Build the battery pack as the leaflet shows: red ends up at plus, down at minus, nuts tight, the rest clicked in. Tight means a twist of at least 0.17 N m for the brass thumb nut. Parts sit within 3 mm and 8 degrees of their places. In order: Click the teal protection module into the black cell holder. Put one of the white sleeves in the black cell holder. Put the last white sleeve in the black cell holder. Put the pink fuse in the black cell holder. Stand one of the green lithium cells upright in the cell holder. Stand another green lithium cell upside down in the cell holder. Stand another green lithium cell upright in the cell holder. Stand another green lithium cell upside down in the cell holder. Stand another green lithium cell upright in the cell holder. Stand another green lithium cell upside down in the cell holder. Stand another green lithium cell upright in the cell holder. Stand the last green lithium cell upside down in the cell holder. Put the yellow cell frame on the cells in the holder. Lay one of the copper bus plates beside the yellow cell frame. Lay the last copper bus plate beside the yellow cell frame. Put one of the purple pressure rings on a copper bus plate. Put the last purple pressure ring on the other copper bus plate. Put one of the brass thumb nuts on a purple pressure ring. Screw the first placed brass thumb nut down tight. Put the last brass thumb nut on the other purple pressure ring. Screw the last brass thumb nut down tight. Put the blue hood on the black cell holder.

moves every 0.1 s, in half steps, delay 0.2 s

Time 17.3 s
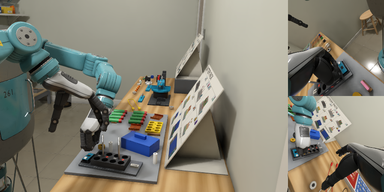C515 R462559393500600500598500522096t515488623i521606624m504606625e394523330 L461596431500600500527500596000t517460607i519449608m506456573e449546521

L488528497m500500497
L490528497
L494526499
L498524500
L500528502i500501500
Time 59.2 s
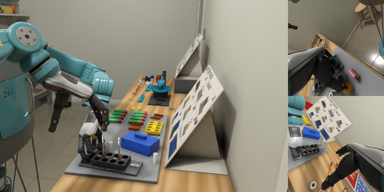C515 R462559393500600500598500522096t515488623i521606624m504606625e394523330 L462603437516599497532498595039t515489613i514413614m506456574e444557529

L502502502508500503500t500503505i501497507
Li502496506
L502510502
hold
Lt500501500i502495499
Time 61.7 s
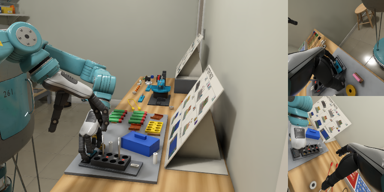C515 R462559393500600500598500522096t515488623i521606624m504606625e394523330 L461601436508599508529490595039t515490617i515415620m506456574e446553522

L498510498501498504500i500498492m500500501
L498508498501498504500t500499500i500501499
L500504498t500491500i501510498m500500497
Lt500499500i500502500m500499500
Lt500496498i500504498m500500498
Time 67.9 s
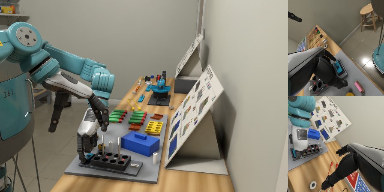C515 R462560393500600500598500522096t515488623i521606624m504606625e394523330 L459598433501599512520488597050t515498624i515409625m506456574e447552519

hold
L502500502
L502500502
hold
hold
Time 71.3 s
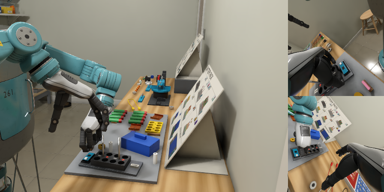C515 R462560393500600500598500522096t515488623i521606624m504606625e394523330 L462595431500600500527500596018t517477607i517431608m506456574e446553520

Lt500496500i500505500
Lt500496500i500505500
Lt501496500i501505500
Lt501496500i501505500
Lt500496500i501505500
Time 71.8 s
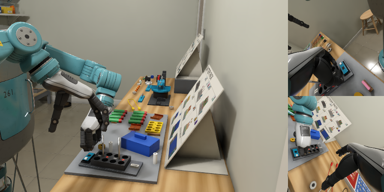C515 R462560393500600500598500522096t515488623i521606624m504606625e394523330 L462595431500600500527500596010t517473607i518439608m506456574e446553520

Lt500496500i501505500
Lt500496500i501505500
Lt500496499i500505499
Lt500496499
Lt500496500
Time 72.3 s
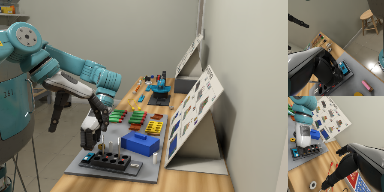C515 R462560393500600500598500522096t515488623i521606624m504606625e394523330 L462595431500600500527500596000t518467607i520447608m506456574e446553520

Lt500496500i500501500
Lt500496500
Lt500495500
Lt500495500
Lt500498498i500503498m500500499
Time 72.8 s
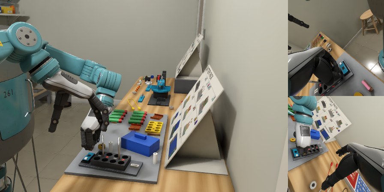C515 R462560393500600500598500522096t515488623i521606624m504606625e394523330 L462595431500600500527500596000t518462607i519449608m506456574e446553520

Lt500498498m500500497
Li501503498
Lm500500497
Lm500500497
hold
Lm500500498
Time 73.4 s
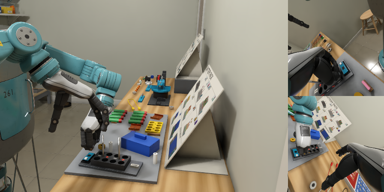C515 R462560393500600500598500522096t515488623i521606624m504606625e394523330 L462595431500600500527500596000t517460607i520449608m506456571e446553520

Lt500498499i500502499
hold
L496508499t500499499
L490522499
L486532498
L490532499
L494528499
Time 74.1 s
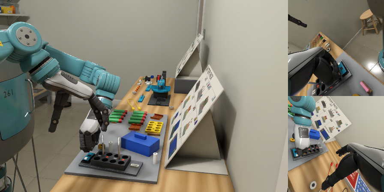C515 R462560393500600500598500522096t515488623i521606624m504606625e394523330 L460598431500600500527500596000t517461606i519449608m506456568e446554520

L498524500
L500522500
L500528502t502491495i502507495
L500530502t503484491i503513491m500500499
L499530504t504480488i504516489m500500497
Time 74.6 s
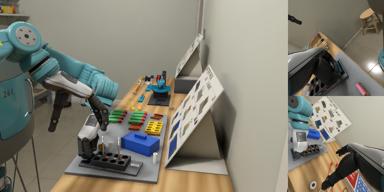C515 R462559393500600500598500522096t515488623i521606624m504606625e394523330 L459603431500600499527501596000t517461606i520450606m506456568e444557520

L499520504
L499506504t503480488m500500497e504492501
L501492504i504516488m500499498
L504480502m500499498
L508468501i504517487
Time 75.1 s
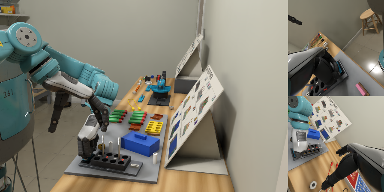C515 R462560393500600500598500522096t515488623i521606624m504606625e394523330 L459602431500600499527501596000t517459606i519450607m507456565e444557521

L512464502
L512472502
hold
hold
Lt503483488i504516488m500499498
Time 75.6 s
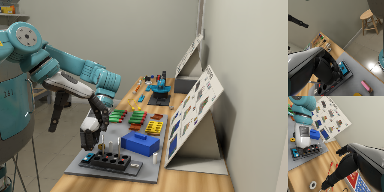C515 R462559393500600500598500522096t515488623i521606624m504606625e394523330 L461596431500600500527500596000t517459606i519450607m507455563e446553520

Lt502487491i503512491m500499497
Lt502492494i502508494
Lt501496497i501504498m500499498
Lt500501499i500499500
Lm500501502
Li500499500m500502505
Lm500502506
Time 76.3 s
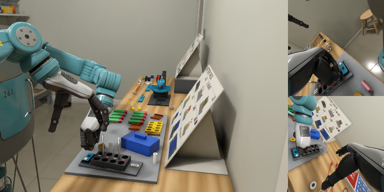C515 R462559393500600500598500522096t515488623i521606624m504606625e394523330 L461596431500600500527500596000t517460606i520449607m507454560e446553520

L500498500t502492496i502507496m500501505
L500490500t503485490i503513490
L500482500t503484489i502514489m500499498
L500486500t502489493i500509493m500500497
Lt502494496i501506496m500500497
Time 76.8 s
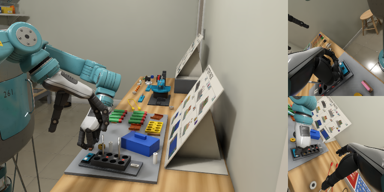C515 R462559393500600500598500522096t515488623i521606624m504606625e394523330 L461595431500600500527500596000t517459605i523450606m507456566e446553520

Lt502499498i501502498m500500497
Lt502503501i501498501
Lt501503501m500499500
Lt501503502i500497501m500500501
Lt501508509i499486513m499503512
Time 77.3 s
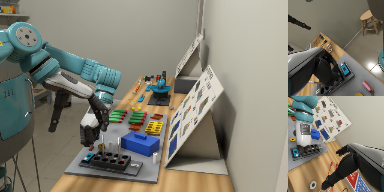C515 R462559393500600500598500522096t515488623i521606624m504606625e394523330 L461593431500600500527500596000t517460604i520449606m507455562e447552520

Lt500528519i499466520m498496537
Lt498542517i503453514m499463557
Lt499538509i505462503m500436548
Lt499525500m500444524
Lt499512498i502493498m502470504
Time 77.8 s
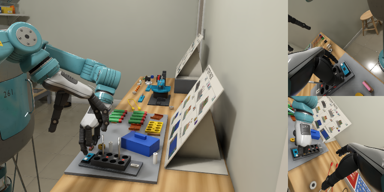C515 R462559393500600500598500522096t515488623i521606624m504606625e394523330 L461593431500600500527500596040t517487624i520414627m505451602e447552520

Lm501490499
Lt499502499i500498499m501497499
L500496500t499493502i500507502m500505500
L500492500t500488502i500513501m500512500
L500486500t500485502i500515501m500512500
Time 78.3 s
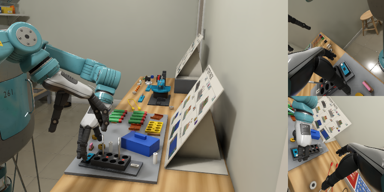C515 R462559393500600500598500522096t515488623i521606624m504606625e394523330 L461593431500600500527500596096t515513622i524394624m506394625e447552520

L500480500i500510500m500511500
L502476500i500510500m500512500
L502472500i500511500m500512500
L504466502500498500500t500498498i500510500m500512500
L503462504500496500500t500494499i500511500m500512500
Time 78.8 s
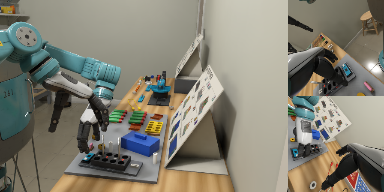C515 R462559393500600500598500522096t515488623i521606624m504606625e394523330 L461589431500600500527500596069t515496626i524412626m506411626e447550520

L507462509500494500500t500491500i500512500m500512500
L513464512500492500500t500490500i500512500m500511500
L516468516500490500500t500489500i500506500m500506500
L518474520502488500500t500490500i500504500m500504500
L519480523500486500500t500489500e503482523
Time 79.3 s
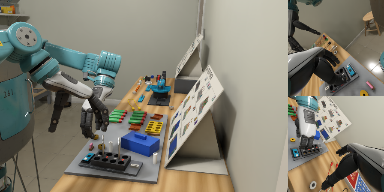C515 R462559393500600500598500522096t515488623i521606624m504606625e394523330 L463580433500600500523500597042t515488625i524431626m506430626e449546522

L521486523500486500500t500498499i500503499m500503499
L519492523500486500500t500495499i500504499m500504499
L520498521500486500500t500496500i500499500m501500500
L522502521500486500500t500496500i499500500m501500500
L521506523500486500500t500493499i500501500m500501500
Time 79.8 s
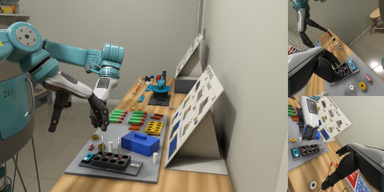C515 R462560393500600500598500522096t515488623i521606624m504606625e394523330 L468575439500600500511500599026t516477624i524436625m506436625e449542527

L521512523500488500500t499499500i500499500m500499500
L519516523500488500500
L520520521500486500500
L518526520500486500500t500501500
L516530518500488500500
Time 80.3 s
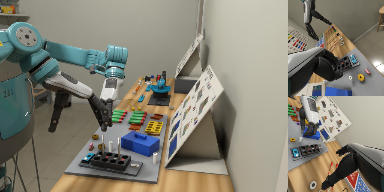C515 R462560393500600500598500522096t515488623i521606624m504606625e394523330 L473577444500600500499500600021t515471624i524435625m507435625e448543533

L514534516500492500500
L511534511500494500500
L505532507500496500500
L502524502
hold
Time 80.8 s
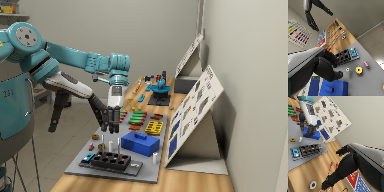C515 R462560393500600500598500522096t515488623i521606624m504606625e394523330 L477585449500600500489500599023t515472624i524434625m507435625e447547536

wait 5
L500500500
hold
hold
L489522495
L477542491500498500500
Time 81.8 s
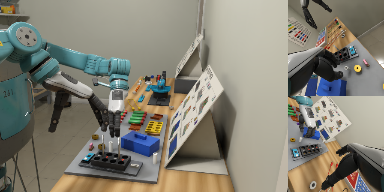C515 R462560393500600500598500522096t515488623i521606624m504606625e394523330 L478588449500600500489500599023t515472624i524434625m507435625e446549537

L479544493
L490534497
L496526499
L498520500
L500510500
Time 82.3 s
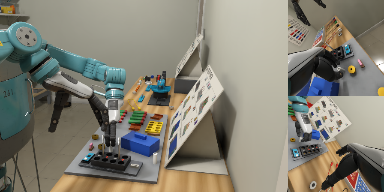C515 R462559393500600500598500522096t515488623i521606624m504606625e394523330 L474596448500600500488500599023t515472624i524434625m507435625e444553537

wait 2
Lt500498500i500502500m500503500
Lt500495500i500505500m500505500
hold
Lt500496500i500505500m500505500
Lt500496500i500505500m500505500
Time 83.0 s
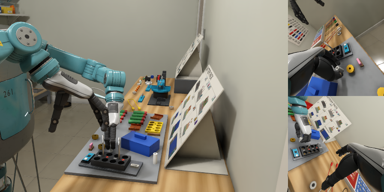C515 R462560393500600500598500522096t515488623i521606624m504606625e394523330 L474598448500600500488500599019t515470624i524436625m507437625e444555537

Li500505500m500505500
Lt500496500i500505500m500505500
Lt500501500i500506500m500505500
Lt500497499i500501499m500501499
Lt501493497i499502498m499501498
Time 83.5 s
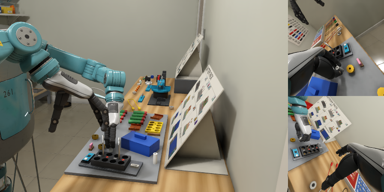C515 R462560393500600500598500522096t515488623i521606624m504606625e394523330 L474598448500600500488500599007t515466625i524443626m507444626e444555537

L500500500t501490497m499501498
L500490500i499503499m500503499
L500474498t500494499m500503499e508482501
L499450492500496500500e512470498
L498432484500490500500e515462490
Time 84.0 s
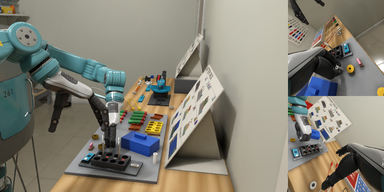C515 R462560393500600500598500522096t515488623i521606624m504606625e394523330 L474597448500600500488500599004t516464623i524444625m506445625e444554537

L496418467500482500500
L492414451500472500500
L491424440500466500500
L492438438500464500500
L491462440500466500500
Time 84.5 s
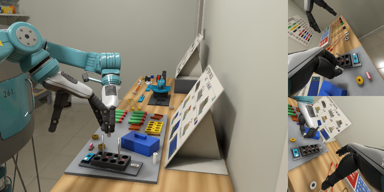C515 R462559393500600500598500522096t515488623i521606624m504606625e394523330 L473580441500600500475500597004t516464624i524444625m506445625e448545532

L493482447500468500500
L494494467500480500500
L498498488
hold
hold
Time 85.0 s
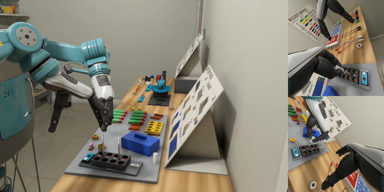C515 R462560392500600500598500522096t515488623i521606624m504606625e394523330 L471571427500600500450499587004t516464624i524444625m506445625e450538519

hold
hold
Lt499494498
hold
hold
L498508502498500498500
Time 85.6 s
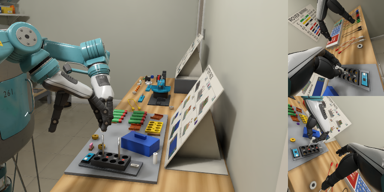C515 R462559393500600500598500522096t515488623i521606624m504606625e394523330 L471571427500600500450500587004t515464624i524444625m506445625e450538519

L498518504496500498500
L498522504496500498500
L500522502
L500514500
hold
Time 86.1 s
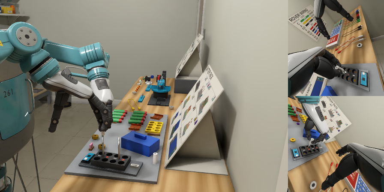C515 R462560393500600500598500522096t515488623i521606624m504606625e394523330 L471574428501600498450502587004t515464624i524444625m506445625e450541520

hold
hold
hold
L500520500
L500540500
L500552500
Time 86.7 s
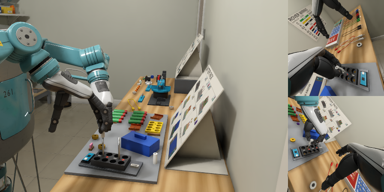C515 R462559393500600500598500522096t515488623i521606624m504606625e394523330 L471576428502600498450503587004t515464624i524444625m506445625e449542521

L500550500e496520503
L500548500
L500542500
L500532500
L500520500
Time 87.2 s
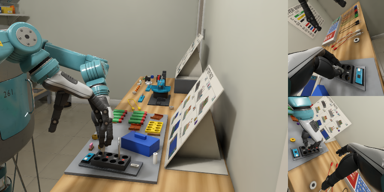C515 R462560393500600500598500522096t515488623i521606624m504606625e394523330 L471588428501600498450502587004t515464624i524444625m506445625e448547521

L500510500
L500504500
hold
hold
hold
L500500500t499497499i500502499m500501499
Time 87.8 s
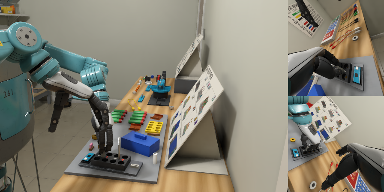C515 R462559393500600500598500522096t515488623i521606624m504606625e394523330 L471592428502600498450502586004t515464624i524444625m506445625e447550522

L500498500t500501500i500501500m500501500
Li500499500m500499500
L500498500t500501500i500498500m500498500
Lt500502500i500497500m500497500
L500494500t500503500i500497500m500497500
L500474500t500506500i500492500m500492500
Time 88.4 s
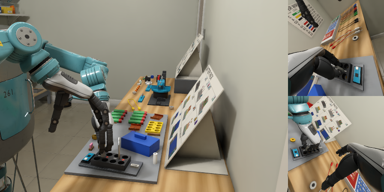C515 R462560393500600500598500522096t515488623i521606624m504606625e394523330 L471592428502600498450502587008t515466624i524442625m506443625e447550522

L500448500
L500420500
L506408501
L542438505500490500500
L579484510502478502500
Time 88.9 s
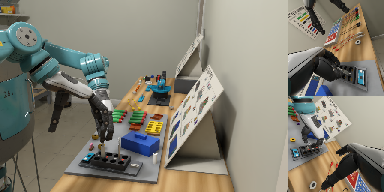C515 R462559393500600500598500522096t515488623i521606624m504606625e394523330 L471579428502600498450503586022t515472624i524434625m506435625e449545521

L599520513502474502500e502492482
L603534511502474500500e499496476
L603540513500472500500
L599544513500472500500
L595548512500474500500e496496453
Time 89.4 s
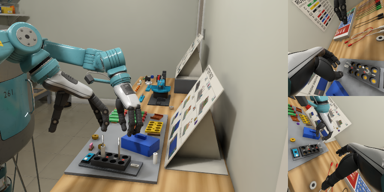C515 R462559393500600500598500522096t515488623i521606624m504606625e394523330 L492578430500600500434500575022t515472624i524434625m506435625e450540517

L585544511502478498500e494482449
L554524507500486498500e496484465
L522508503500494498500
hold
hold
